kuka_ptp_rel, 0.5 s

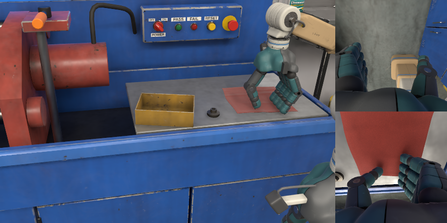R joints 14 25 101 -153 112 14, 455 -353 28, 0 0 -100, -100 9 0, 47, tips 0 -38 180, 43 35 184, 14 35 184, -14 35 184, -43 35 184. L joints 50 12 49 14 -97 96, 660 242 47, 0 0 -100, 0 -100 0, 156, tips 0 97 180, 43 -93 183, 14 -93 183, -14 -93 183, -43 -93 183. Torso joints 561. Camera 968 536 495, -18 -87 -46, -98 20 1

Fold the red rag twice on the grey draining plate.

R: PTP_REL {A1 -0.25, A2 -0.24, A3 -0.10, A4 -0.31, A5 -0.31, A6 -0.18}
R: GRIP(47.3)
L: PTP_REL {A1 -0.04, A2 0.00, A3 0.08, A4 0.00, A5 -0.04, A6 0.01}
